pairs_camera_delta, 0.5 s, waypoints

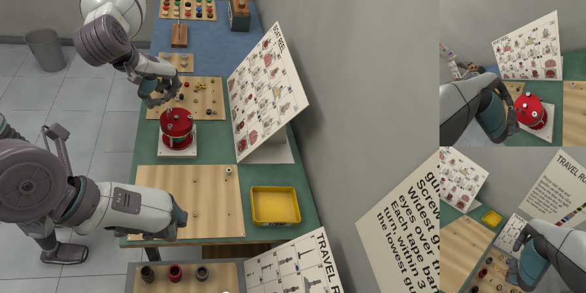R -126 155 505, -7 62 78, 100 0 10, 10, tips 24 37 133, 26 79 135, 9 55 92. L -164 -126 792, -8 63 78, -68 54 -50, 2, tips 24 -42 133, 27 -73 135, 9 -56 79. Base. Camera 728, 8 -62 -78

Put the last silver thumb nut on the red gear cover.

R: position x=+0 y=+0 z=+0 grip=-1 thumb thumb_x=+0 thumb_y=+0 thumb_z=+0 index index_x=-1 index_y=+0 index_z=+0 middle middle_x=+0 middle_y=+0 middle_z=+0 | L: position x=+13 y=-21 z=+38 rotation rx=+0.8 ry=-5.5 rz=-6.6 grip=-2 thumb thumb_x=+1 thumb_y=-5 thumb_z=-2 index index_x=+1 index_y=+5 index_z=-2 middle middle_x=+0 middle_y=+0 middle_z=+1 | base forward=+0 left=+0 turn_left=+0.0
